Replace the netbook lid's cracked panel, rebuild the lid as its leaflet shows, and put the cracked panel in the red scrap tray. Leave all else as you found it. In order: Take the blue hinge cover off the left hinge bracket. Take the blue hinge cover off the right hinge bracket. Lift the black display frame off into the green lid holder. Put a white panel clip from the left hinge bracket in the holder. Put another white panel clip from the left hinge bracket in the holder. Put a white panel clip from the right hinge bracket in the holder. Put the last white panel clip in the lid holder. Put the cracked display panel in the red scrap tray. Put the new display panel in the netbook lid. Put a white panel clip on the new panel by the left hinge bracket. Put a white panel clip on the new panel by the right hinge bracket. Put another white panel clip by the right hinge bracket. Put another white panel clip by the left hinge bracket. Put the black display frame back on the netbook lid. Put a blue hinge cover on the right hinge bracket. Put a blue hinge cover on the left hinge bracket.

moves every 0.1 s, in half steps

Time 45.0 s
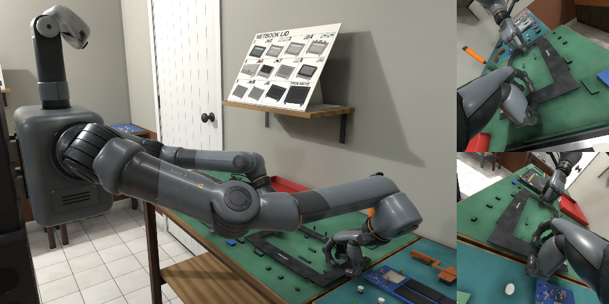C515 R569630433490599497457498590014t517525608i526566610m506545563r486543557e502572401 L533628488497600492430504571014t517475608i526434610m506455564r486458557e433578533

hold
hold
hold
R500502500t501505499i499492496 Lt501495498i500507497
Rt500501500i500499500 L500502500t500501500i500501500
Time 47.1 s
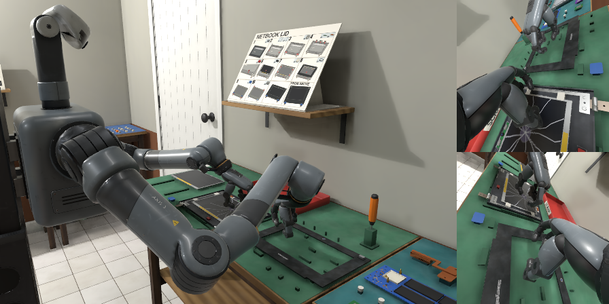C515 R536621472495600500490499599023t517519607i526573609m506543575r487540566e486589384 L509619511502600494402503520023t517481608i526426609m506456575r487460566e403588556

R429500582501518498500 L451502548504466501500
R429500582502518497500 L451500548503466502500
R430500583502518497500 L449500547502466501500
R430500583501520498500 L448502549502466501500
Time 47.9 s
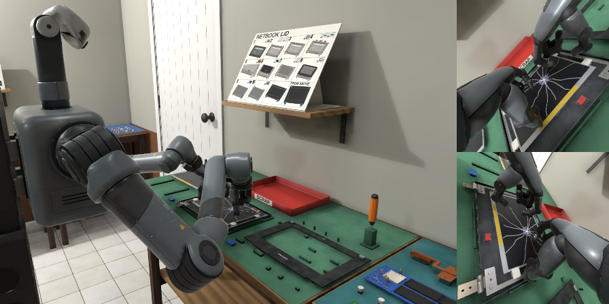C515 R505622509499600502518498598023t517519607i526573609m506543575r487540566e482600401 L486619532504600499406503467023t517481608i526426609m506456575r487460566e379594560

R452504557501514498500 L451502548503466500500
R469510537501508498500 L451502548503466500500
R484508516500504500500 L449502547503466502500
R495502504 L452500547503466502500
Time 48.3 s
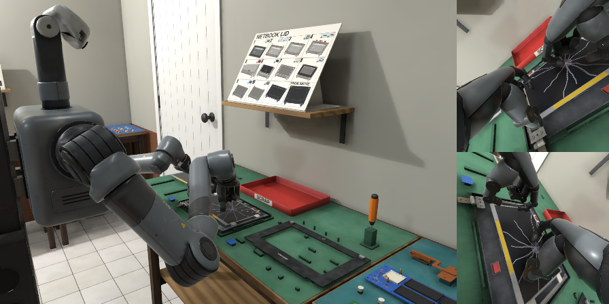C515 R498623517500600502525498597023t517519607i526573609m506543575r487540566e480603409 L474620543504600501417504444023t517481608i526426609m506456575r487460566e369594560

L462504536502472501500
L473510527502480501500
L485508514502488501500
hold
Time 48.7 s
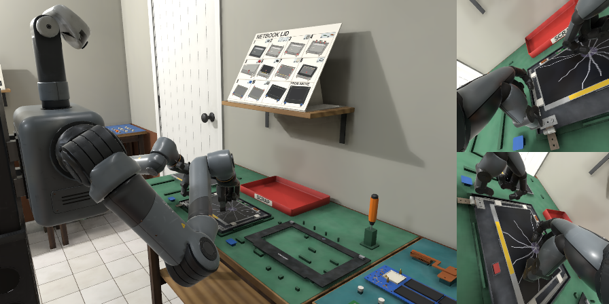C515 R498623518500600502525498597023t517519607i526573609m506543575r487540566e480603409 L468621549504600503428505431023t517481608i526426609m506456575r487460566e364595559

hold
hold
hold
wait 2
R498498499
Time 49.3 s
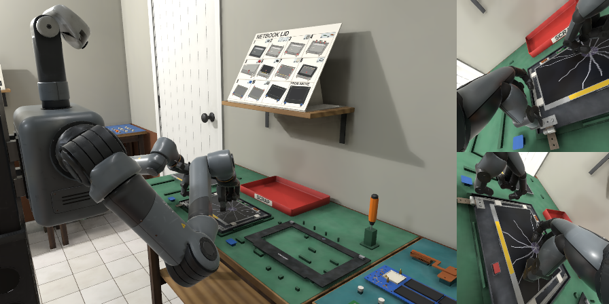C515 R498623517500600502525498597023t517519607i526573609m506543575r487540566e480603409 L468621549503600503428505431023t517481608i526426609m506456575r487460566e364595559

hold
hold
hold
R500510500 L502512501t500495500i499505500
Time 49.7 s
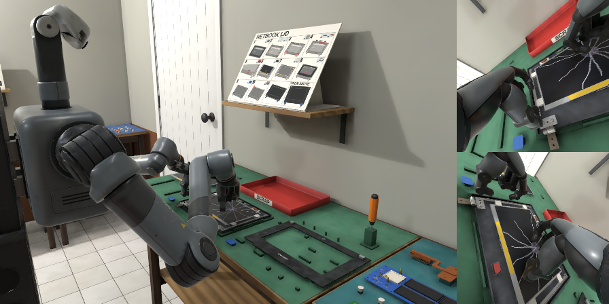C515 R497623517500600502525498597023t517519607i526573609m506543575r487540566e480603409 L468621549503600503428505431023t517481608i526426609m506456575r487460566e364595559

R500520500501500498500 L500526503
R500526500 L499528502
R498526499 L498524499i500504500
R500522500 Lt500499500
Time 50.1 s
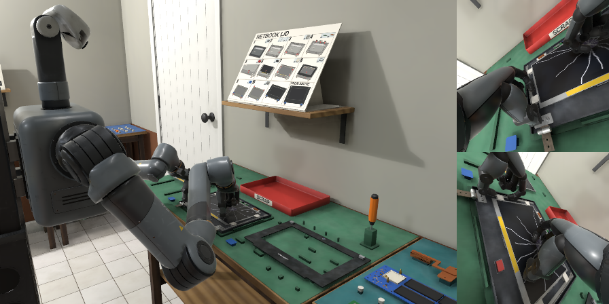C515 R497628517501600503525497597023t517519607i526573609m506543575r487540566e479604407 L468627549503600503428504431015t517476608i526432609m506456575r487460566e363596558

R500516500 L500504500t500498500
Lt500501500
R500510500t500500501 Lt500497499i499505499m500500499r500500499
Rt501500502 Lt500500499i500501500m500501500r500500501
